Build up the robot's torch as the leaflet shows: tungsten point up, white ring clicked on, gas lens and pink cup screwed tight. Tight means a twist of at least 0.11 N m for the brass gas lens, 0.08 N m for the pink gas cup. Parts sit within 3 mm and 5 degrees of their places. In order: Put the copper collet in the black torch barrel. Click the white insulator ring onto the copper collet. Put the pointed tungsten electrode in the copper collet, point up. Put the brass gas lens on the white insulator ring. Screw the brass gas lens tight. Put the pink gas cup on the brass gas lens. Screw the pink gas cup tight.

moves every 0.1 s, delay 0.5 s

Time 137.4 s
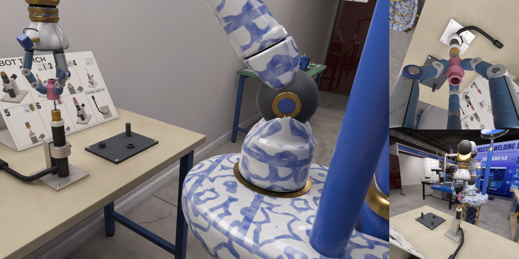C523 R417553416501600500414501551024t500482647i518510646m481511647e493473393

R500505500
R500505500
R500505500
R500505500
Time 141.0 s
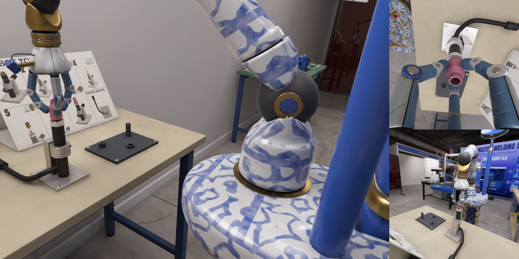C523 R417566416502600500456501590024t500482646i518510646m481511646e489475390

R500500501500548500500
R500500501500547500500
R500500501500547500500
R501500501500548500500
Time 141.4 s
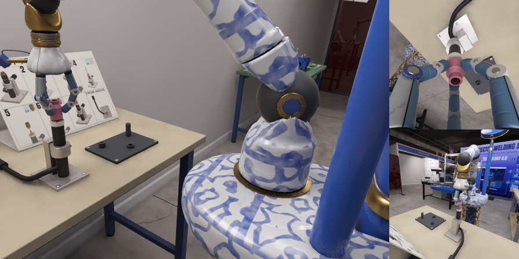C523 R417565416501600500528500596023t500483646i518510646m481511646e487476386

R501500501500544500500
R501500501500527500500
hold
hold
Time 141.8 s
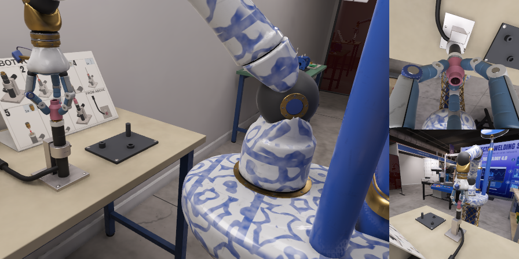C523 R416565417501600500585499552023t500483646i518510646m481511646e485477382

hold
Rt500505498i495497498m505497498
R501500500500497500500t500501500i499500500m501500500
R501500500500491500500t500499500i501501500m499501500
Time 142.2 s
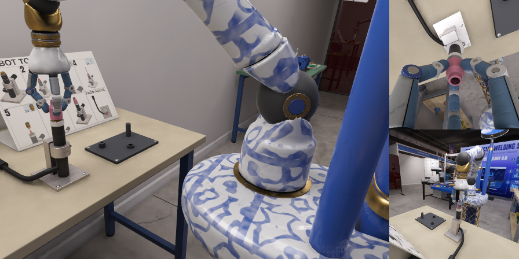C523 R416565417501600500600499503023t500482646i518510646m481511646e484478379

R501500500500483500500t500499500i502501500m499501500
R500500500500468500500t500498500i502501500m498501500
R500500500500455500500t500498500i503501500m498502500
R501500500500450500500t500493499i503502500m496502500
R501500500500449500500i503502500m498501500
